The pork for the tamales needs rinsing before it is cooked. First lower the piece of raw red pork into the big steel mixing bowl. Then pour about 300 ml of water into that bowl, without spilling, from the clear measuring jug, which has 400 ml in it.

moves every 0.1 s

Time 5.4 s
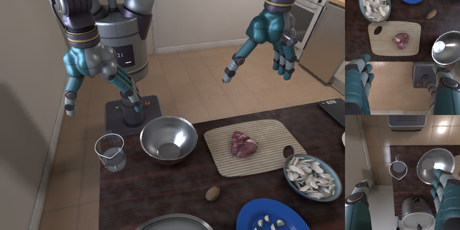C544 R438621391500600502597500523201t500381732i537616735m500616735r463616735e370482461 L580611421501600499403501477202t500620732i537383734m500383734r463383734e524480510

R499498501 L498498501t500499500i500501500m500501500r500501500
L499502500t500494500i500506500m500506500r500506500
L500509497t500488500i500512500m500512500r500512500
L502520494t500489500i500512500m500512500r500512500
L504530491t500491500i500510500m500510500r500510500
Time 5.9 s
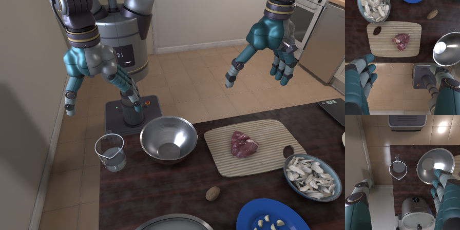C544 R438621391500600502597500523201t500381732i537616735m500616735r463616735e370482461 L581618419501600500403501477183t500608732i537397735m500397735r463397735e525484507

L505540490t500493500i500504500m500504500r500504500
L506545488t500502500i500499500m500499500r500499500
L506548487t500499501i500503500m500503500r500503500
L505550487t500501500i500502500m500502500r500502500
R498499501 L504552489t500498500i500499500m500499500r500499500
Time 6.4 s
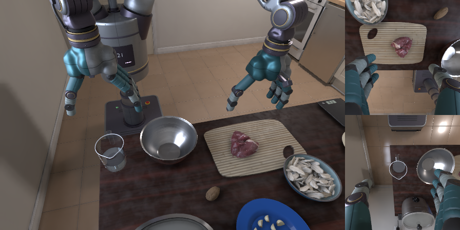C544 R438621391500600501597500523201t500381732i537616735m500616735r463616735e370482462 L585644412500600501403500477176t500605733i537401735m500401735r463401735e530502496

L503552491498500498500t500489501i500504501m500504501r500504501
L503551494t500497499i500501500m500501500r500501500
L501549495t500496500i500502500m500502500r500502500
L500545497t500491501i500505500m500505500r500505500
L500539499t500502499i500499499m500499499r500499499
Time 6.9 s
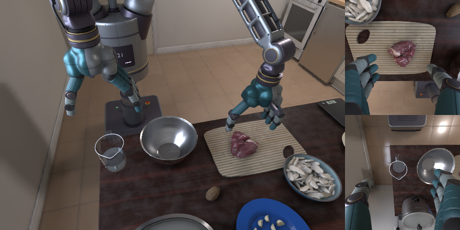C544 R438622391500600501597500523201t500381732i537616735m500616735r463616735e370482462 L586669409500600501403500477167t500598733i537403735m500403735r463403735e533523488

L500530500
L500521501
L500511501
L499503501i500499500m500499500r500499500
hold
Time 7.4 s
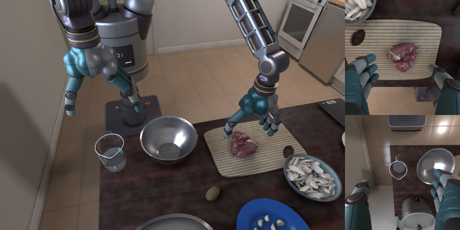C544 R438622391500600502597500523201t500381732i537616735m500616735r463616735e370482461 L587681408501600500403501477172t500601732i537401734m500401734r463401734e533530486

hold
hold
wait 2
L499496502
L498495502
hold
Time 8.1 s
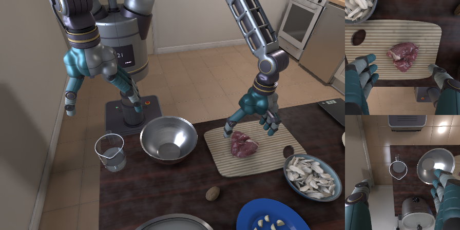C544 R438622391500600502597500523201t500381732i537616735m500616735r463616735e370482461 L587680409501600499403501477172t500601732i537401734m500401734r463401734e533528487

hold
hold
L499505501t500504500i500496500m500496500r500496500
L499512501t500507500i500494500m500494500r500494500
L499520501
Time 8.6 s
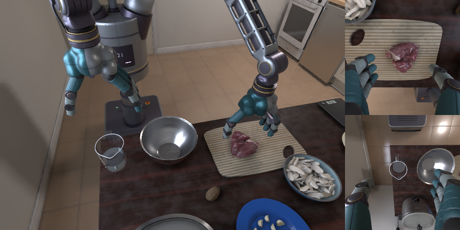C544 R438621391500600502597500523201t500381732i537616735m500616735r463616735e370482461 L586683409501600500403501477180t500605732i537397734m500397734r463397734e533531486

L499524500
L499528500
L499527500
L499521501
L499515501
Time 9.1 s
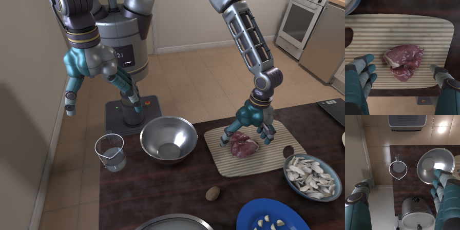C544 R438622391500600502597500523201t500381732i537616735m500616735r463616735e370482461 L587698408501600500403501477185t500608732i537395734m500395734r463395734e534544484

L499511501
L499509501
hold
L499499500
hold
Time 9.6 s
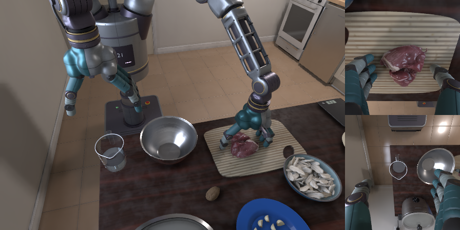C544 R438622391500600502597500523201t500381732i537616735m500616735r463616735e370482461 L587702408501600499403501477185t500609732i537395734m500395734r463395734e534547484

L499498501
Lt500495500i500504500m500504500r500504500
Lt500489500i500509500m500509500r500509500
Lt500487500i500513500m500513500r500513500
Li500513500m500513500r500513500
Lt500494500i500513500m500513500r500513500
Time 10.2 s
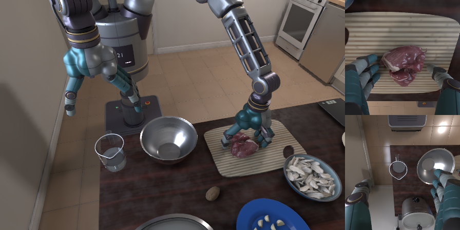C544 R438621391500600502597500523201t500381732i537616735m500616735r463616735e370482461 L587702408501600499403501477164t500598732i537406734m500406734r463406734e534547484

Lt500495500i500513500m500513500r500513500
Lt500494500i500513500m500513500r500513500
Lt500492500i500513501m500513501r500513501
Lt500491500i500513501m500513501r500513501
Lt500490500i500513500m500513500r500513500
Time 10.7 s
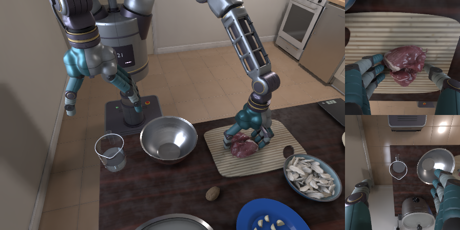C544 R438622391500600502597500523201t500381732i537616735m500616735r463616735e370482461 L587702408502600499403502477134t500588732i537426735m500425735r463426735e534547484

Lt500489500i500512500m500512500r500512500
Lt500489500i500512500m500512500r500512500
Lt500488500i500512500m500512500r500512500
Lt500499500i500499500m500512500r500512500
Li500498500m500512500r500512500
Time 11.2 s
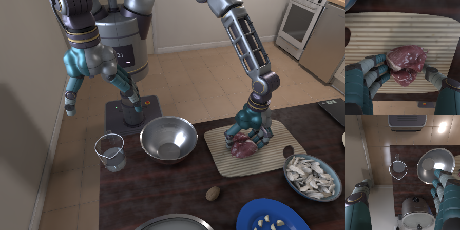C544 R438621391500600502597500523201t500381732i537616735m500616735r463616735e370482461 L587702408502600499403502477113t500579732i537433735m500438735r463444735e534547484

Lt500502500m500512500r500512500
Lm500512500r500512500
Lm500512500r500510500
Lm500513500r500505500
Lt500496500m500501499r500501499
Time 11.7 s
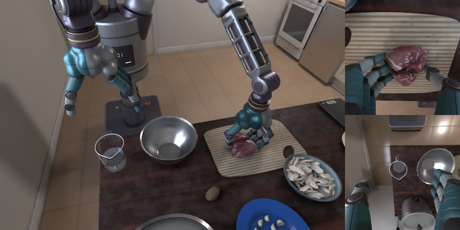C544 R438621391500600502597500523201t500381732i537616735m500616735r463616735e370482461 L588701408503600499403502477109t500582732i537431735m500445735r463457735e534547484

Lt500487500i500505499m500504498r500505498
Lt500478500i500509499m500508498r500509498
Lt500474499i500512499m500512498r500513497
Lt500476499i500512500m500512499r500513498
Lt500478498i500514500m500512499r500514498
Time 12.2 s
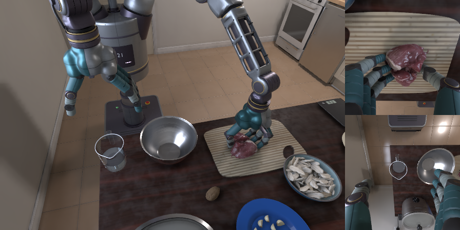C544 R438622391500600502597500523201t500381732i537616735m500616735r463616735e370482461 L587702408502600499403502477090t500568732i537434734m500450734r463461734e534547484

Lt500479498i500515499m500513499r500514498
Lt500479497i500515498m500513498r500515497
Lt500479497i500515498m500512498r500514497
Lt500479497i500515499m500512498r500514497
Lt500479497i500514499m500512498r500514497
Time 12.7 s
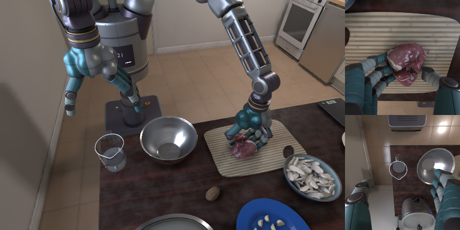C544 R438622391500600502597500523201t500381732i537616735m500616735r463616735e370482461 L587702408502600499403502477078t500563731i537441734m500457734r463467734e534547484

Lt500479497i500514499
Lt500479497i500514499m500511498r500513497
Lt500479497i500514499
Lt500478497m500511498r500512497
Li500514499r500512497
hold
Lt500478496i500514498m500510498r500512497
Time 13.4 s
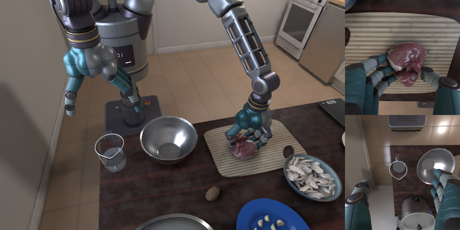C544 R438621391500600502597500523201t500381732i537616735m500616735r463616735e370482461 L587702408502600499403502477071t500560731i537444734m500461734r463472734e534547484

Lm500511498
Rt500503500i500497500m500497500r500497500 Li500514498
R497498500499500499500t500509500i500491500m500491500r500491500 Lr500512497
R495498500498499499500t500511500i500489500m500489500r500489500 Lt500479497
R494499500498499499500t500510499i500489499m500489499r500489499 Li500514499m500511498
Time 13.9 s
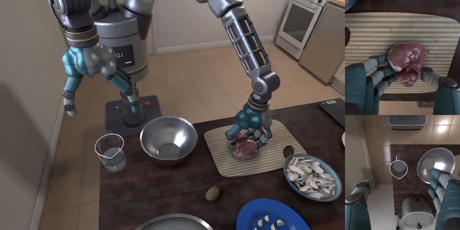C544 R437622391501600500597499524186t500391732i537606735m500606735r463606735e369481462 L587702408502600499403502477068t500559731i537446734m500462734r463473734e534547484

R494500500497499499500t500508499i500489499m500489499r500489499 L497498501t500479497
R493499499496499499500t500506500i500489500m500489500r500489500 L497491502i500514498r500512496
R492499500496499499500t500506500i500489500m500489500r500489500 L497482502t500479496m500511497r500513496
R490499500496499499500t500507500i500494500m500494500r500494500 L499470500t500479496i500514497m500511497
R489499500495498498500t500508500i500496500m500496500r500496500 L499460499m500511497
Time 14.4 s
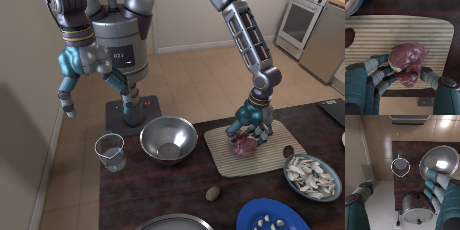C544 R434623390502600493597500526161t500401732i537591734m500591734r463591734e366478465 L587694408502600499403502477065t500557731i537448734m500464734r463475734e534541484

R489498499494498498500t500501500i500499500m500499500r500499500 L495453501i500513498e500474505
R490499500495499498500t500503501i500495501m500495501r500495501 L490450501t500479496i500513498
R491499500496499499500t500501499i500499500m500499500r500499500 L483450499
R492499499496499499500t500503500 L475453497t500479496
R493500499497499499500t500510500i500497500m500497500r500497500 L466460497m500511497
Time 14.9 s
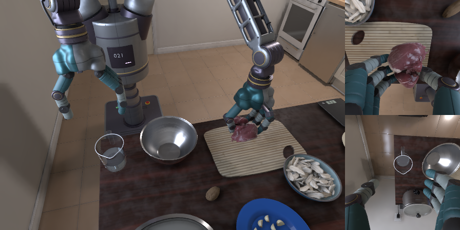C544 R430623388505599485596499528155t500405732i537588735m500588735r463588735e362474469 L578671407502600498403502477063t500556731i537450734m500464734r463475734e530519488

R494499499497499499500t500503500i500501500m500501500r500501500 L459467498r500512496
R496498500 L452475497t500479496i500512498m500511498r500512497
R496498501498499500500 L448482496
L445490495i500512498r500512497
L445495494t500479496i500513498m500511497r500513496
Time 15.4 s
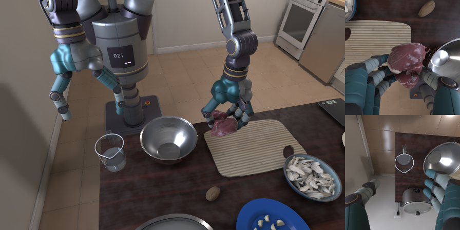C544 R428623388506598482596500530152t500409732i537589735m500589735r463589735e361472470 L555663405502600498403502477061t500555731i537451734m500466734r463476735e517503487

L443497494
L442497495t500479496m500511497
L442496497t500479496i500512498
L444497498r500512496e476495491
L446497498t500479496i500512498m500511497r500513496
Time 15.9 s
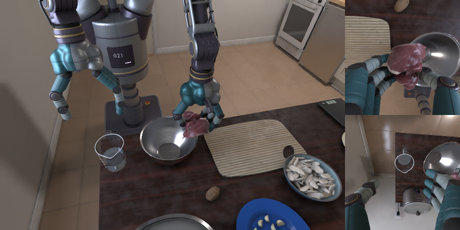C544 R428623388506598482596500529152t500409732i537589735m500589735r463589735e361472470 L522663403502600499403502477058t500554731i537453735m500467734r463478734e501496482

L447496497
L447495495t500479496i500512498m500511497
L450496495r500513496
L458501496i500512498m500511498
L469506497t500479496
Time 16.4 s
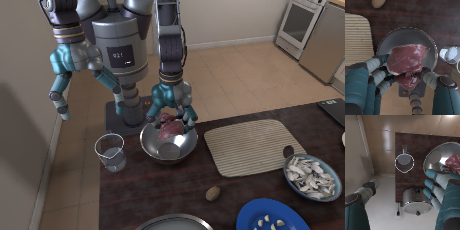C544 R428623388506598482596500529152t500409732i537589735m500589735r463589735e361472470 L497664400502600500403502477055t500552731i537454735m500468734r463479735e486494479

L483509498i500512497m500511497
L493509500m500511497r500513496
R501498502 Lt500481496
L500499501t500483496i500511498r500512496
R500498502 Lt500485497i500510499m500509498
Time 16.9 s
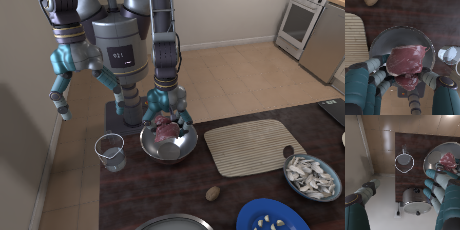C544 R428623388506598482596500529152t500409732i537589735m500589735r463589735e361472470 L493668399502600500403502477053t500550731i537456735m500469734r463480735e483497477

Lt500486498i500509499r500510497
Lt500487498i500508498m500508498
Lt500488498r500510497
R500497502 Lt500488498i500508498m500508498r500510497
L501497502m500507498
hold
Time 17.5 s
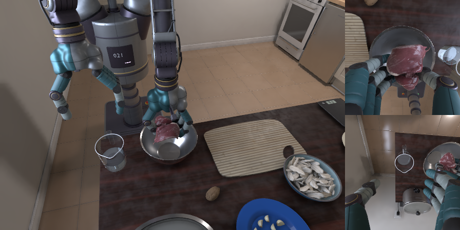C544 R428623388506598482596500529152t500409732i537589735m500589735r463589735e361472470 L494668400502600499403501477056t500553732i537455735m500468735r463479736e484497477

Lm500508498
Lt500486497
hold
L500500501
L500507501t500485497i500509498r500511496
L500516501t500484497m500509497
L500523501
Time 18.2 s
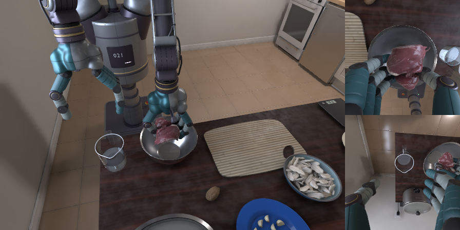C544 R428623388506598482596500529152t500409732i537589735m500589735r463589735e361472470 L494672399502600500403501477057t500553732i537455735m500468735r463479736e484500475

L500530501
L499536500
L499536501e505533487
L499531501
L500523501
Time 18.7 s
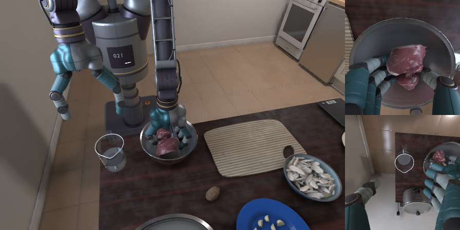C544 R428623388506598482596500529152t500409732i537589735m500589735r463589735e361472470 L494690399502600501403502477056t500553732i537455735m500469735r463479736e485514469

R500497502 L499517500
L500513499
L500511501
L501506501
hold
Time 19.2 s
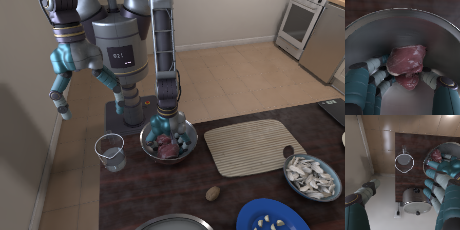C544 R428623388506598482596500529152t500409732i537589735m500589735r463589735e361472471 L494700399501600500403501477056t500553732i537455735m500469735r463479736e485521466

hold
L499496501
hold
hold
L499497501
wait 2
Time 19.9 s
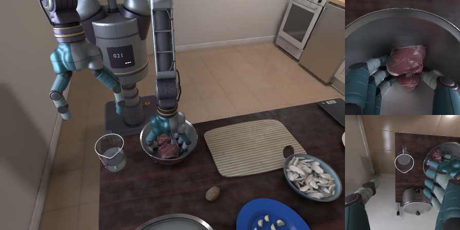C544 R428623388506598482596500529152t500409732i537589735m500589735r463589735e361472470 L494700399502600499403501477056t500553732i537455735m500469735r463479736e485521466

hold
L499496501t500485497i500508498m500507498r500509497
L499493502t500498500i500495500m500491501r500490501
L499491502t500520501i500474501m500472503r500457502
L499490501t500533500i500464499m500450499r500448500
L499490501t500532499i500469498m500457497r500458498
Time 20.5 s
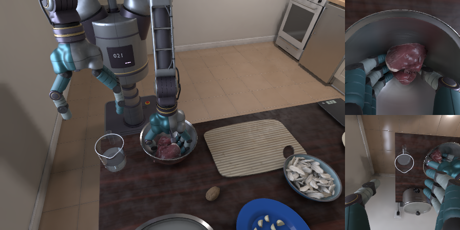C544 R428623388506598482596500529152t500409732i537589735m500589735r463589735e361472470 L493698399502600499403501477096t500565733i537437736m500440737r463443738e485519467

L499491501t500530498i500473499r500477498
L499491502t500530497i500474498m500491499r500478497
L498488502t500528496i500476497r500478496
L498483502t500525496i500478497r500480496
L498478502t500520496i500484497r500486497
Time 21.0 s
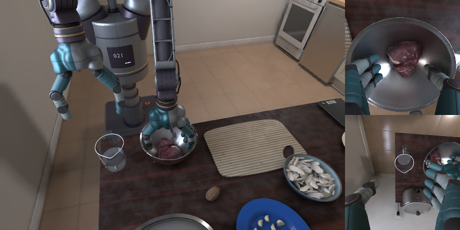C544 R428623388506598482596500529152t500409732i537589735m500589735r463589735e361472470 L493690399502600499403501477146t500588731i537411734m500414735r463414734e484513469

L499471502t500518497
L500465502i500494498r500493499
L499461502t500501500i500498500r500500501
L499458500t500485502i500508502m500503500r500509502
L500459501t500474503i500513503m500506500r500515502e503480510
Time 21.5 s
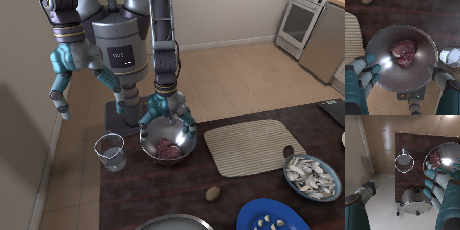C544 R428623388506598482596500529152t500409732i537589735m500589735r463589735e361472470 L493672399502600498403501477154t500597730i537402733m500415735r463407733e483499475

L501462501t500470503i500517503m500510501r500517502
L501468500t500502501i500505501m500498500r500502501
L500476501t500510500i500502500
L500487501t500512499i500499499
L500495501t500504499
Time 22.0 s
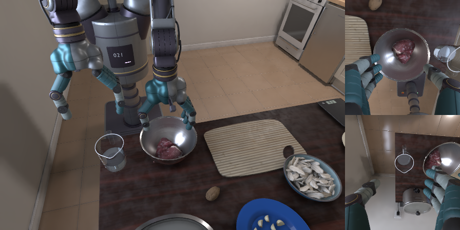C544 R428623388506598482596500529152t500409732i537589735m500589735r463589735e361472470 L493658399501600498403501477142t500587733i537414735m500416735r463416735e484490480

hold
hold
hold
hold
R500501501 L506495503
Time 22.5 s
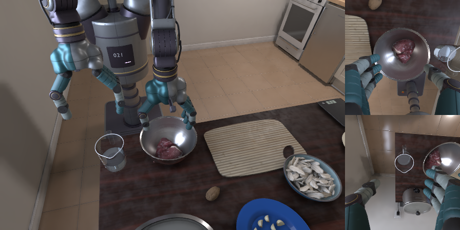C544 R428623388506598482596500529152t500409732i537589735m500589735r463589735e361472470 L493658399501600499403501477144t500588732i537415734m500415735r463415735e484491480

R501504501 L513491506
R501506501 L522486509
R502507501 L528482511
R501509501 L536479514
R501511501 L543478516
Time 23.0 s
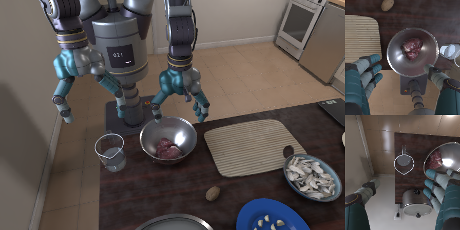C544 R429628388506598482596500529152t500409732i537589735m500589735r463589735e363474468 L505651403502600499403501477144t500588732i537415734m500415735r463415735e491485486

R502514500 L547479517
R503516501 L547482517
R503519501 L548484517
R503520501 L549486517e527502512
R502521501 L548488517
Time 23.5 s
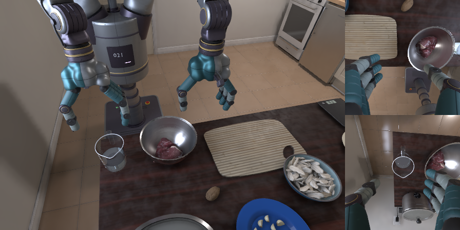C544 R431639388506598482596500529152t500408732i537589735m500589735r463589735e366479464 L534642413501600499403501477144t500588732i537415734m500415735r463415735e505481495

R502521501 L548491516
R501522501 L548492516
R500521500 L549493517
R501518500 L549492518
R500515501 L548491519
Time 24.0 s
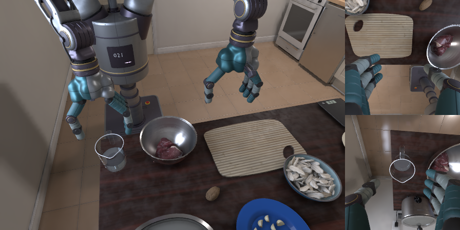C544 R432651387506598482596500529152t500408732i537589735m500589735r463589735e371485459 L561638422501600499403501477144t500588732i537415734m500415735r463415735e517482502

R499513502 L548491517
R498511502 L546492516
R499509501 L540494514
R499508501 L533495513
R498505501 L523495509
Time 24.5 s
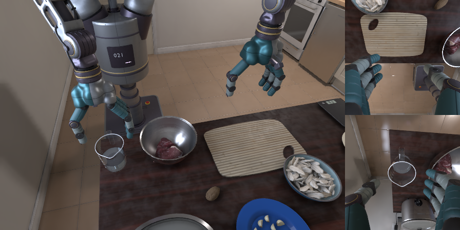C544 R432657388506598482596500529152t500408732i537589735m500589735r463589735e373488457 L582636429500600499403500477144t500588732i537415734m500415735r463415735e527486507

R498503501 L515495506
L506496504
hold
hold
hold
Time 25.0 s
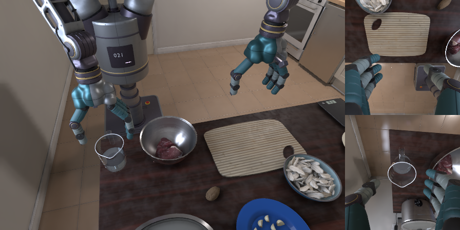C544 R432658388506598482596500530152t500408732i537589735m500589735r463589735e374489457 L586635430501600499403501477144t500588732i537414734m500415735r463415735e529487507

hold
L499498501
R498498500
R497498500
hold
hold
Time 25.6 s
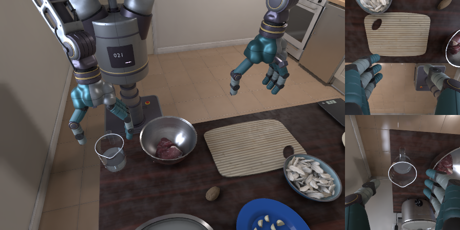C544 R431658387506598482596500529152t500408732i537589735m500589735r463589735e373489457 L586635430501600499403501477144t500588732i537414734m500415735r463415735e529487507

hold
R499506501
R499515501
R499527501
R500535501
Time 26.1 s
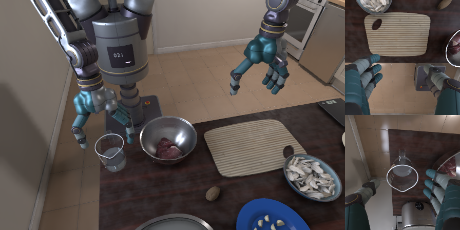C544 R431667387506598482596500529152t500408732i537589735m500589735r463589735e376493454 L586635430501600499403501477144t500588732i537414734m500415735r463415735e529487507

R500541501
R500543501
R500541502499500499500
R499534501
R499524501 L498497501
